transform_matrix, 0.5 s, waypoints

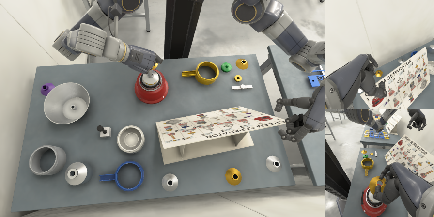R 247 -115 242, -45 10 -89, 22 98 0, 11, tips 18 28 107, 18 63 108, 6 45 63, -10 42 56, -22 41 51. L 469 277 325, 1 -47 -88, -100 -2 0, 32, tips 15 -14 108, 15 -80 109, 7 -44 74, -10 -40 66, -22 -39 59. Base. Camera 626 -42 791, -33 -1 -94, -9 100 2
right matrix: -0.864 0.222 -0.452 0.247 0.198 0.975 0.099 -0.115 0.463 -0.004 -0.886 0.242; gripper: 0.011; thumb: 0.018 0.028 0.107; index: 0.018 0.063 0.108; middle: 0.006 0.045 0.063; ring: -0.010 0.042 0.056; little: -0.022 0.041 0.051
left matrix: 0.016 -1.000 0.006 0.469 -0.880 -0.017 -0.474 0.277 0.474 0.002 -0.880 0.325; gripper: 0.032; thumb: 0.015 -0.014 0.108; index: 0.015 -0.080 0.109; middle: 0.007 -0.044 0.074; ring: -0.010 -0.040 0.066; little: -0.022 -0.039 0.059
base: 0.000 0.000 0.000

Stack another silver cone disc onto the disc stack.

right matrix: -0.860 0.221 -0.460 0.247 0.196 0.975 0.103 -0.114 0.471 -0.002 -0.882 0.242; gripper: 0.000; thumb: 0.017 0.030 0.105; index: 0.019 0.058 0.106; middle: 0.006 0.044 0.063; ring: -0.010 0.043 0.056; little: -0.021 0.041 0.051
left matrix: 0.289 -0.945 0.150 0.529 -0.834 -0.326 -0.445 0.397 0.469 0.003 -0.883 0.262; gripper: 0.033; thumb: 0.015 -0.014 0.109; index: 0.016 -0.080 0.108; little: -0.021 -0.039 0.059
